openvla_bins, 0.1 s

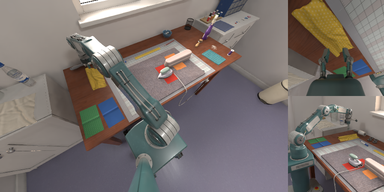R -395 -219 731, 0 48 88, 100 7 -4, 34. Base. Camera 665, 0 -48 -88

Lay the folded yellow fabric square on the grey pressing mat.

129 133 123 128 144 156 123 128 128 128
